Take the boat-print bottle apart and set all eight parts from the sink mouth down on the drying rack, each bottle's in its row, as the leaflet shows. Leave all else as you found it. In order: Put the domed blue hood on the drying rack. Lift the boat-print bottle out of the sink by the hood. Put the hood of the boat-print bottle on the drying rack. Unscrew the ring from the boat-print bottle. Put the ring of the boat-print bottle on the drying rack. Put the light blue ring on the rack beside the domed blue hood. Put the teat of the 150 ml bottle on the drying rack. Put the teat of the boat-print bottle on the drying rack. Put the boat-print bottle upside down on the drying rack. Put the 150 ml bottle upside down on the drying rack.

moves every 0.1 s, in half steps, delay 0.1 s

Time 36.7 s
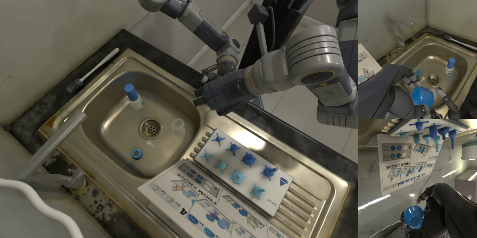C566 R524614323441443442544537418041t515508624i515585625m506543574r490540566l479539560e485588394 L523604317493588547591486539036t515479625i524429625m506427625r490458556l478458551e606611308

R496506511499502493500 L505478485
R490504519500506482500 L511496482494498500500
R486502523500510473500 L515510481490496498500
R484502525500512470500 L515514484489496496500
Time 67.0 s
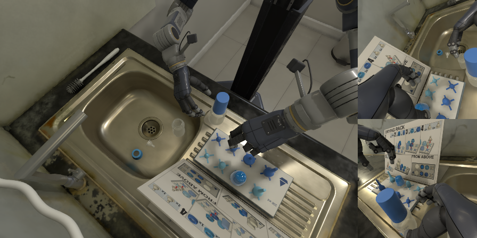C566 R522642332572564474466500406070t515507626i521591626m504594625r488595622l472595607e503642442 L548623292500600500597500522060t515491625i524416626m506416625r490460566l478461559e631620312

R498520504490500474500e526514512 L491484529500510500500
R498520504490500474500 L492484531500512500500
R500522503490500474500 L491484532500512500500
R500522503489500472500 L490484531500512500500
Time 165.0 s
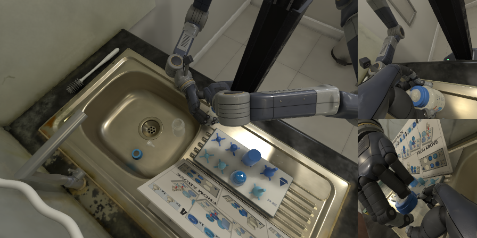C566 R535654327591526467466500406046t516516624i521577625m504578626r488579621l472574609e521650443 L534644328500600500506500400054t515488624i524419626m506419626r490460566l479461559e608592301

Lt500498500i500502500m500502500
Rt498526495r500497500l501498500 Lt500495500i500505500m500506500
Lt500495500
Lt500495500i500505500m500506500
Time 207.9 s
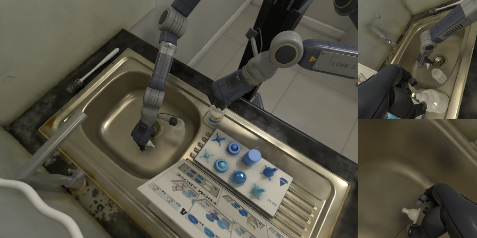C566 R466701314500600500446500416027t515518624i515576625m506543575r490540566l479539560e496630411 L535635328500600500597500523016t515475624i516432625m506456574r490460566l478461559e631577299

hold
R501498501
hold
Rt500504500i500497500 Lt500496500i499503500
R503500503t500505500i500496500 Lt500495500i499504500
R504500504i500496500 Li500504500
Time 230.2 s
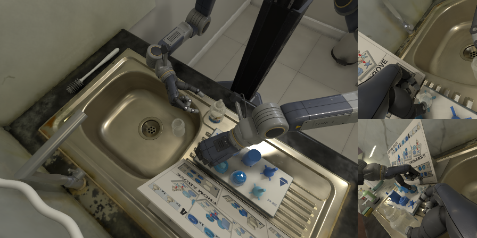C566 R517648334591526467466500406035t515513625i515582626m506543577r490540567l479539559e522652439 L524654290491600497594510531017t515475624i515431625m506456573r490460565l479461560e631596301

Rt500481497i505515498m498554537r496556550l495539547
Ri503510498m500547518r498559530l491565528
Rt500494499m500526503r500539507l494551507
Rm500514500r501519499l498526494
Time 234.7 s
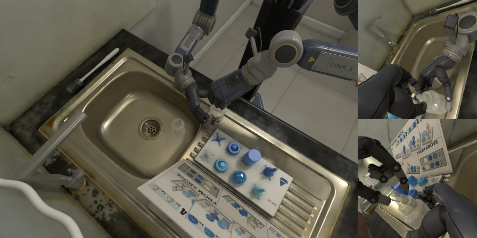C566 R535653328591526467466500406065t515506625i521588626m504584626r487584622l473581609e529653440 L534635329500600500597500523016t515475624i515432625m506457574r490460566l479461560e631581299

Rt500503500i500497500m500495500r500495500l500496500
Rt500503500i500497500m500495500r500500499l500496500
Rt500503500i500497500m500499500r500501500l500496500
Rt500504500i500496500m500501500l500495500
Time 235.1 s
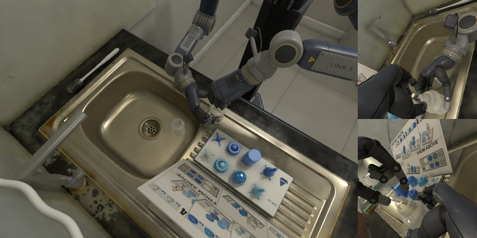C566 R535653328591526467466500406057t515509625i521584626m504578626r488580622l472576609e529653440 L534635329500600500597500523016t515475624i515432625m506457574r490460566l479461560e631581299

Rt500499500i500496500l500500499
Ri500495500l500501500
Ri500494500
Ri500494500
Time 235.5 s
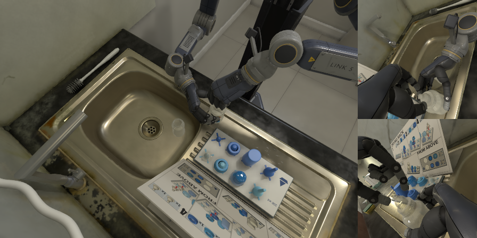C566 R535653328591526467466500406054t515510625i521579626m504579626r487581622l472575609e529653440 L534635329500600500597500523016t515475624i515432625m506457574r490460566l479461560e631581299

Ri500498500m500499500
Rt500509499i500496499m500497499r500499500 L500500503
Rt501518498i500491498m500495499r500498500
Rt501524496i500487497m500493498r500497500l500499500
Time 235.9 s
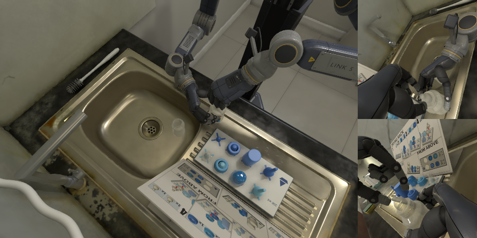C566 R535653328591526467466500406051t515510625i521575626m504578626r487581622l472575609e529653440 L534635329500600500597500523016t515475624i515432625m506457574r490460566l479461560e630581299

Rt501521497r500497499l500498500
Rt501523496i499484497m500491498r500496499
Rl501498500
Rl501498500
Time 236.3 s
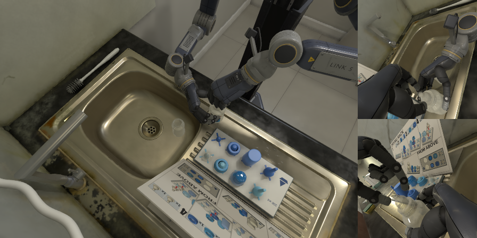C566 R535653328591526467466500406047t516513624i521574625m504577625r487579621l472575609e529653440 L534635329500600500597500523016t515475624i515432625m506457574r490460566l479461560e630581299

hold
hold
L501498507t500495500i500504500
L501498513
Lt500495500i500504500
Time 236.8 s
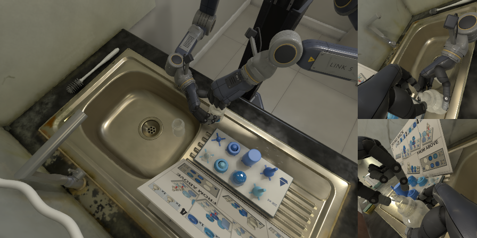C566 R535653328591526467466500406047t516513624i520574626m504576625r487579621l472574609e529653440 L534635329500600500597500523016t515475624i515432625m506457574r490460566l479461560e630581299

Lt500496500i500504500
Lt500496500i500504500
Rt500523496 Lt499496500i500505500
Lt499496500i500505500
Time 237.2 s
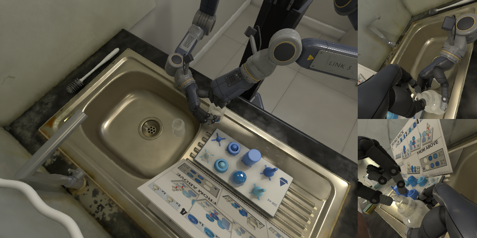C566 R535653328591526467466500406047t516513624i520574626m504576625r487579621l472574609e529653440 L534635330500600500597500523007t515469624i515437625m506457574r490460566l479461560e630581299

Lt500496500i501505500
Lt500501500i500505500
hold
Lt501494498i501504498
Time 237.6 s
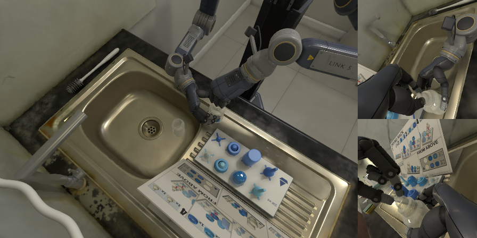C566 R535653328591526467466500406047t516513624i520574626m504576625r487579621l472574609e529653440 L534635330500600500597500523001t515466625i516443626m506457574r490460566l479461560e630581299

Lt501488497i501506497m500500497r500500497l500500498
Lt501488497l501500497
Li501507498m500500497r500500497
Rt499523496l500498500 Lm500500497r500500497l501500497
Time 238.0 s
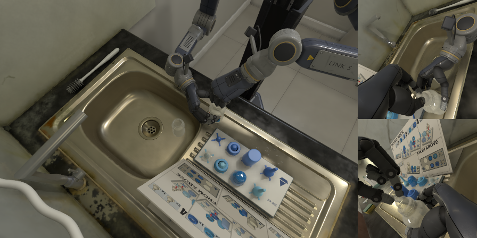C566 R535653328591526467466500406047t516513624i520574626m504576625r487579621l472574609e529653440 L534635330500600500597500523000t515464624i516443625m506457572r490460563l479461558e630581299

Li502509497m500500497r500500497
Lm500500497r500500497l500500498
Li501509497m500500497r500500497l500500498
L500498503t501490497m500500497l500500498
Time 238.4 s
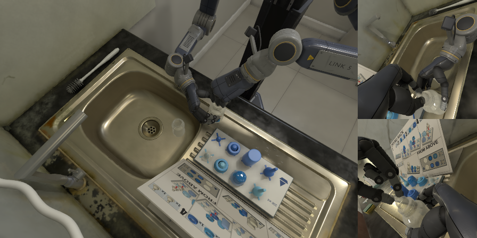C566 R535653328591526467466500406047t515513624i520574626m504576625r487579621l472574609e529653440 L534635330500600500597500523000t515464624i517444625m507457568r490460560l479461555e630581299

L500496503m500500497r500499498l500499498
L500492503
L501492501m500499498r499499499l500499499
L503492503e501488499
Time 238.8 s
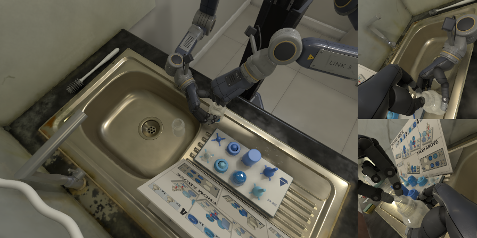C566 R535653328591526467466500406047t515513624i520574626m504576625r487579621l472574609e529653440 L534634330500600500597500523000t515464624i516444625m507456565r491459558l479460552e630581299

L503492503m500499498r499499499l500499499
L500492503
L500492503
L500494503r500498499l500499499
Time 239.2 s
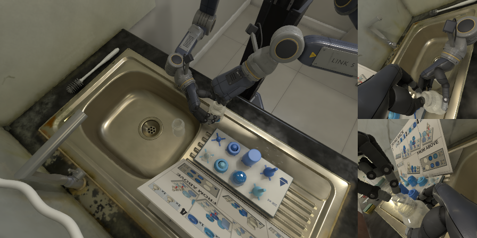C566 R535653328591526467466500406047t515513624i520574626m504576625r487579621l472574609e529653440 L534633330500600500597500523000t515464624i516443625m507455563r490458557l478459552e630579299

L501496501
hold
hold
hold
L502496490
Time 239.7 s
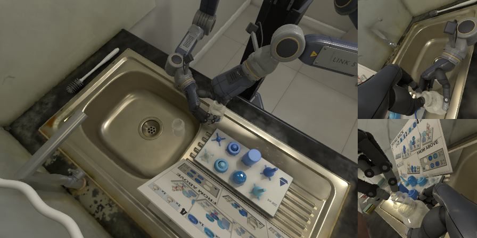C566 R535653328591526467466500406047t515513624i520574626m504576625r487579621l472574609e529653440 L534632330500600500597500523000t515464624i516443625m507455563r490457556l478458551e630578299

L504492478
L505492472
L503494470
L502500466501498501500
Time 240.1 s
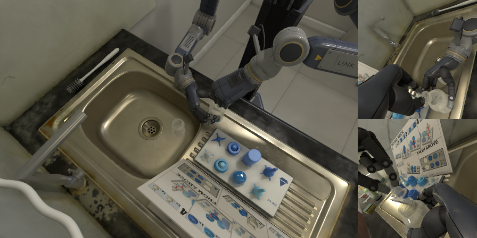C566 R535653328591526467466500406047t515513624i520574626m504576625r487579621l472574609e529653440 L535631326500600500597500523000t515464624i516443625m507455563r490457556l478458551e633578299

Rt498523496l501498500 L502508460504494502500
L504514459506492500500
L504514459506492500500e514510504
L504512459504492502500e514508504
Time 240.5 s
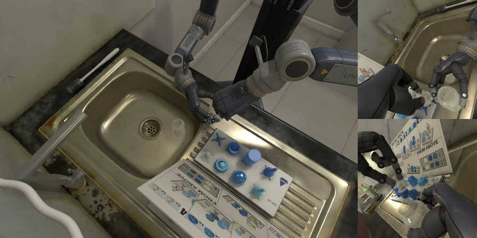C566 R535653328591526467466500406047t515513624i520574626m504576625r487579621l472574609e529653440 L535632317499600503596500527000t515464624i516443625m507455563r490457556l478458551e637581300

L502514460504494502500e508512503
L502526469503496500500e507518502
L499536477
L497540481
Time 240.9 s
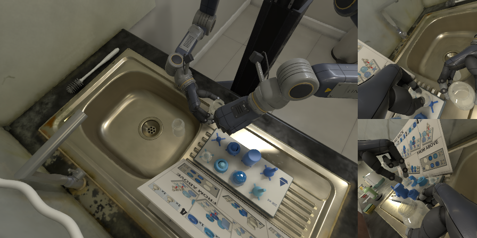C566 R535653328591526467466500406047t514513624i520574626m504576625r487579621l472574609e529653440 L536637309498600507595499531000t515464624i516443625m507455563r490457556l478458551e639583301

L497538484
L501536492
L501530499
Rt500523497i500485497 L500516503
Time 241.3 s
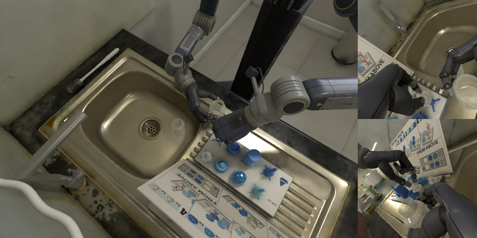C566 R535653328591526467466500406047t514513624i520574626m504576625r487579621l472574609e529654440 L535645305499600507595499531000t515464624i516443625m507455563r490457556l478458551e639589301

hold
hold
hold
L501500504
L503504503
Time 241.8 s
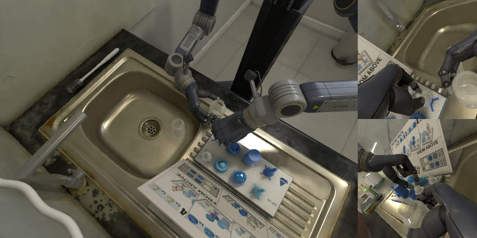C566 R535653328591526467466500406047t514512624i521573626m504576625r487579621l472574609e529654440 L535648305498600506595500531000t515464624i516443625m507455563r490457556l478458551e639590301

L501508501
L500510503
L501510504e497500500
Rt501524496i500486497l500498500 L500508503
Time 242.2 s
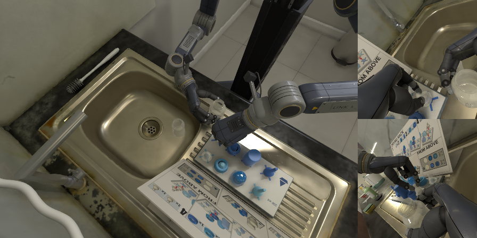C566 R535653328591526467466500406047t514512624i521573626m504576625r487579621l472574609e529654440 L535649305498600506595499531000t515464624i516443625m507455563r490457556l478458551e639591302

L501506501
L501508504
L500506503
L500506503
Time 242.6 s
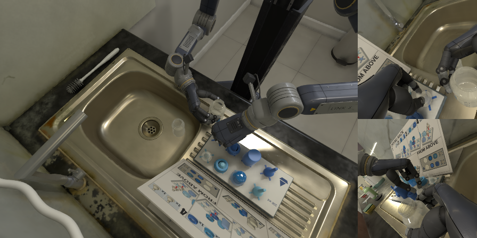C566 R535653328591526467466500406047t515512624i521573626m504576625r487579621l472574609e529653440 L535651305498600506595500531000t515464624i516443625m507455563r490457556l478458551e639591302

L500506503
L500506503
L500506503
L500506503
